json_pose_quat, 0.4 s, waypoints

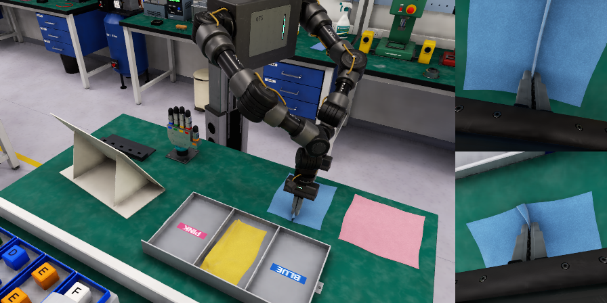R 574 -255 18, 10 -24 -97, -93 -38 0, 2. L 506 -90 18, 10 -24 -96, -93 -38 0, 2. Base. Camera 1089 -1014 924, -62 52 -59, 64 77 1
{"right": {"position": [0.574, -0.255, 0.018], "rotation": [0.073, 0.822, -0.553, 0.109], "gripper": 0.002}, "left": {"position": [0.506, -0.090, 0.018], "rotation": [0.074, 0.822, -0.553, 0.110], "gripper": 0.002}, "base": [0.000, 0.000, 0.000]}

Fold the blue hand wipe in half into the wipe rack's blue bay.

{"right": {"position": [0.574, -0.255, 0.048], "rotation": [0.074, 0.824, -0.551, 0.108]}, "left": {"position": [0.506, -0.090, 0.048], "rotation": [0.071, 0.825, -0.550, 0.107]}}
